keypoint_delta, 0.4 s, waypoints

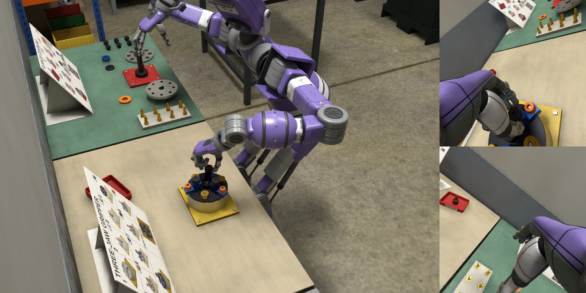R -266 878 1647, 0 100 0, -90 0 -43, 96, tips 15 -12 123, 21 106 124, 4 106 125, -13 107 122. L -61 1088 1213, 1 100 0, 92 0 -40, 31, tips 15 -24 124, 24 -70 125, 7 -70 125, -10 -40 66. Base. Camera 1211, -1 64 77, 100 2 0

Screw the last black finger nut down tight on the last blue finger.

R500500500 L499500501503500541495500458i500499500m500500500r500500500 B500500500
